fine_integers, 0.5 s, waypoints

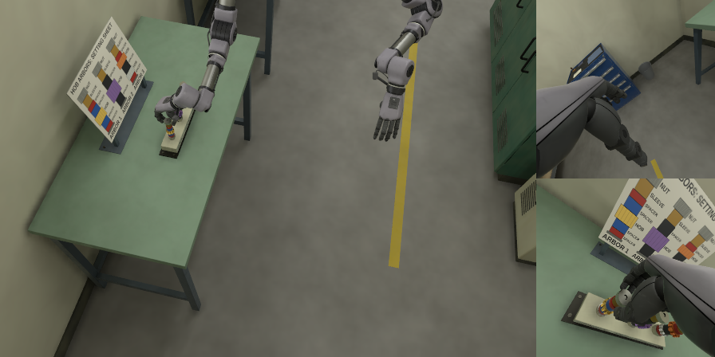R 498 -392 160, -1 0 -100, -15 -99 0, 33, tips 15 23 125, 23 71 125, 5 72 125, -11 40 66, -27 38 60. L 407 432 305, 0 0 -100, -100 0 0, 96, tips 15 12 123, 26 -105 124, 5 -106 125, -16 -106 122, -40 -102 103. Base. Camera 1511 223 1677, -49 -9 -87, -23 97 3
49827,-39227,15997,-31321,2307,103,3339,1483,2291,12470,2261,7074,12547,500,7186,12549,-1128,3977,6565,-2709,3785,5951,40723,43217,30481,22215,-22209,-10,9600,1504,1199,12309,2592,-10543,12443,500,-10620,12530,-1612,-10633,12169,-3973,-10203,10318,0,0,0

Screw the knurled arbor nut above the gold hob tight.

49901,-39232,16010,-31430,611,-60,1004,1519,2949,12346,2133,6239,12549,500,6396,12541,-1151,3984,6560,-2741,3787,5922,40790,43199,30499,22225,-22214,6,9600,1501,1195,12310,2592,-10540,12445,500,-10616,12531,-1611,-10632,12169,-3972,-10201,10319,-10,7,-1
